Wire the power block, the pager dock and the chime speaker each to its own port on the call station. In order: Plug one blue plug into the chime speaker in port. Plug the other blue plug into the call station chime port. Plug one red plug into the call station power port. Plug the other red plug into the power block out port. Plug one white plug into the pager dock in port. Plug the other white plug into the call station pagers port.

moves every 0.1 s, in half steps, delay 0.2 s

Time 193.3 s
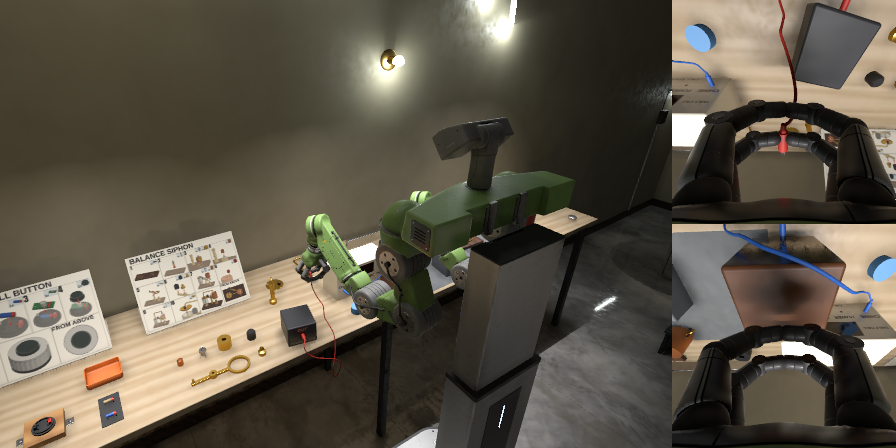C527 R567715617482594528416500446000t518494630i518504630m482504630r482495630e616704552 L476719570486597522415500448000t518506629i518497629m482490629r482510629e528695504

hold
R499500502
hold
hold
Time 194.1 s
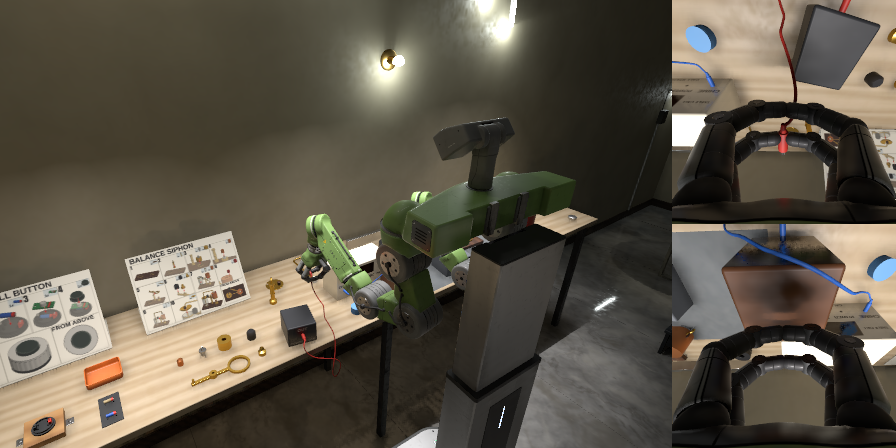C527 R567715617482594529416500446000t518494630i518504630m482504630r482495630e616704551 L476719570486597522415500448000t518506629i518497629m482490629r482510629e528695504

Rt500433511i500571513m500566514r500434514
Rt500416493i500594494m500589496r500412496
Ri500569482m500570481r500430481
Rt500470484i500534481m500536482r500466483
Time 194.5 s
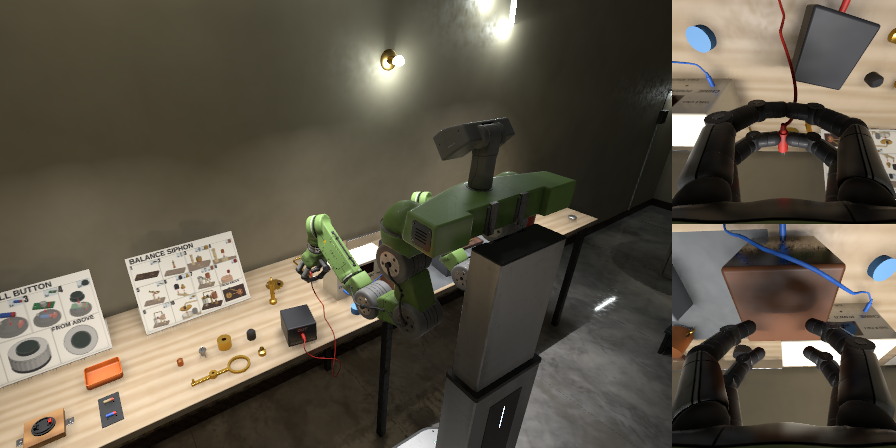C527 R567715617482594529416500446089t519445647i518550650m482548650r482451650e616704552 L476719570486597522415500448000t518506629i518497629m482490629r482510629e528695504

Rm500514490r500486490
Rt500495496
R501502498t500502501i500498501m500499500r500502501
R504514498t500509507i500491505m500491505r500511506
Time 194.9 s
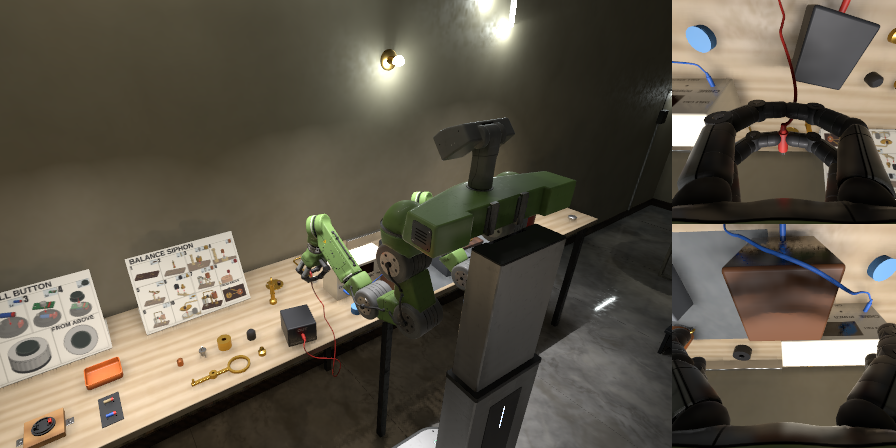C527 R567715617482594529416500446126t519400628i518601629m482601630r482400630e616704551 L476719570486597522415500448000t518506629i518497629m482490629r482510629e528695504

R504528498500498500500t500503502i500499501m500499500r500500499
R505542496500496500500t500506504i500490507m500491506r500507505e517510480 Le499502502
R505548496t500502502i500497502m500498501r500502502
R505550496t500503503i500496501m500496502r500505503
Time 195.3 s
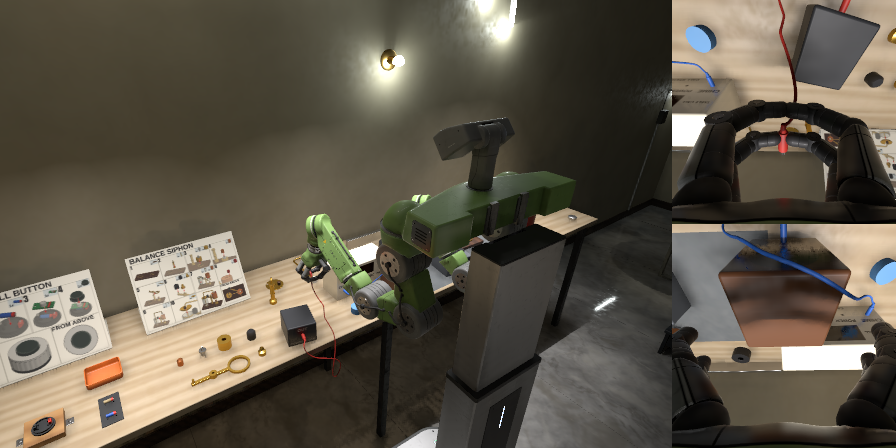C527 R567721617481594529416500445126t519405632i518596633m482596633r482404633e617707550 L476719570486597522415500448000t518506629i518497629m482490629r482510629e528695504

R502548497t500503503i500499500m500498501
R501540498t500504503i500497502m500497502
R501530498t500504502i500492504m500495503r500510505
R501516498t500511506i500480510m500482508r500523511
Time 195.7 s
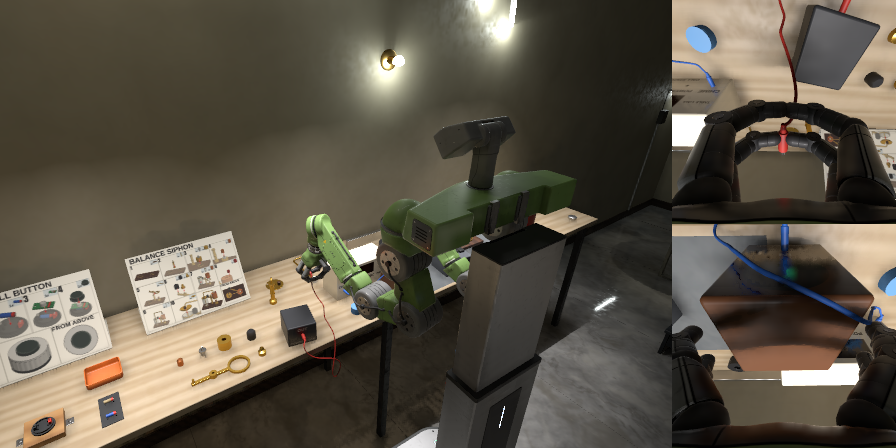C527 R568731617481594529417500445126t519410636i518591636m482591636r482409636e620711546 L476719570486597522415500448000t518506629i518497629m482490629r482510629e528695504

Rt500501501i500497502m500495503r500503502
R501500498t500497499i500506498m500504498r500492496
Ri500508496
Ri500506496
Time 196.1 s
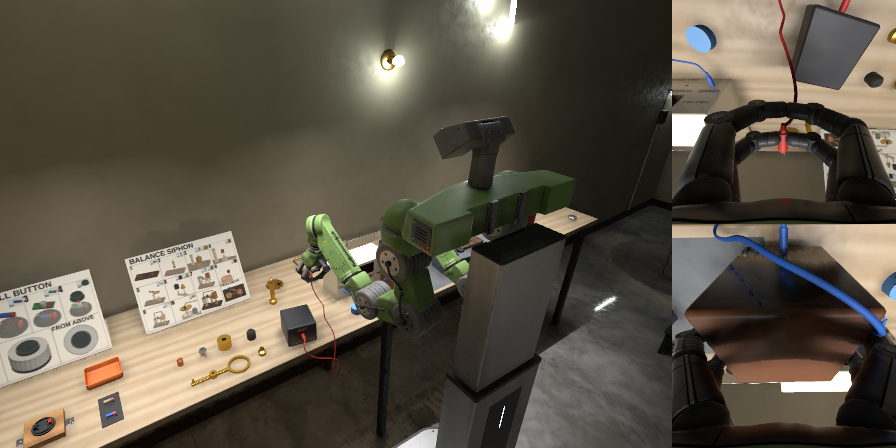C527 R567733616481594528417500445126t519415639i518584640m482582641r482420642e620712546 L476719570486597522415500448000t518506629i518497629m482490629r482510629e528695504

Ri500502498
Ri500499500
Rt500504503i500496503m500497502r500503502
Rt500506504i500495504m500495504r500505504
hold
